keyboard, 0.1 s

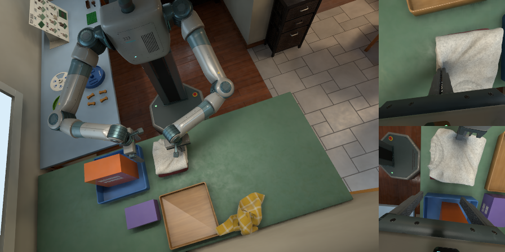R -449 1061 316, 0 100 0, 23 0 -97, 120. L -225 1151 334, 0 100 0, -97 0 -23, 3. Base. Camera 1244, -15 91 38, 99 16 0

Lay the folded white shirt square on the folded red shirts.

L> d1 r1 x1
